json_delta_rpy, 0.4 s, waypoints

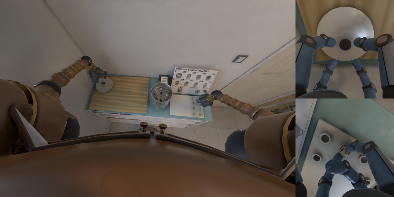R 530 -531 43, 14 -4 -99, -95 27 -14, 96, tips 0 -141 158, 18 0 179, 0 -26 113, -19 0 179. L 668 585 124, 0 0 -100, -70 -71 0, 64, tips 0 42 179, 41 0 179, 0 -41 179, -41 0 179. Base. Camera 95 6 1051, 39 4 -92, 10 -100 0

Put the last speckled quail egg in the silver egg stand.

{"right": {"position": {"x": 0.8, "y": -0.1, "z": 5.5}, "rotation": {"roll": 0.1, "pitch": 0.0, "yaw": 0.0}, "thumb": {"thumb_x": 0.0, "thumb_y": -0.2, "thumb_z": -0.2}, "index": {"index_x": -10.7, "index_y": 0.2, "index_z": -5.6}, "middle": {"middle_x": 0.0, "middle_y": 0.1, "middle_z": -0.1}, "ring": {"ring_x": 10.9, "ring_y": -0.5, "ring_z": -5.3}}, "left": {"position": {"x": 0.3, "y": 0.9, "z": -0.8}, "rotation": {"roll": -0.1, "pitch": 0.2, "yaw": -0.4}, "thumb": {"thumb_x": 0.0, "thumb_y": 0.1, "thumb_z": 0.0}, "index": {"index_x": 0.7, "index_y": 0.0, "index_z": 0.4}, "middle": {"middle_x": 0.0, "middle_y": -0.1, "middle_z": -0.1}, "ring": {"ring_x": 0.6, "ring_y": 0.0, "ring_z": 0.3}}, "base": {"forward": 0.0, "left": 0.4, "turn_left": 0.0}}
